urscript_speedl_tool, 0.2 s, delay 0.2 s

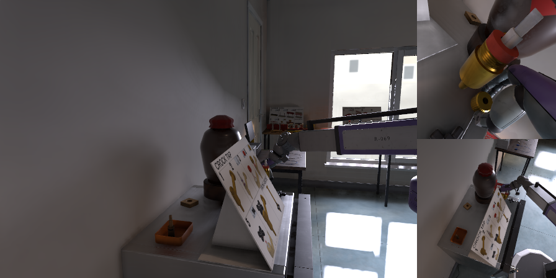R 211 424 1230, 1 100 0, -98 1 18, 34, tips 15 23 122, 23 73 123, 6 70 123, -9 32 79, -18 32 70. Base. Camera 1324, 0 16 99, 100 2 0

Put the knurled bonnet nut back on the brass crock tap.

speedl(in_tool([0.000, 0.000, 0.000, 0.00, 0.00, 0.00]), a=5)
rq_move(184)
set_thumb([0.004, 0.044, -0.010])
set_index([0.001, 0.014, -0.005])
set_middle([0.000, -0.015, -0.005])
set_ring([0.000, -0.004, -0.005])
set_little([0.000, 0.000, 0.000])
set_base([0.000, 0.000, 0.00])
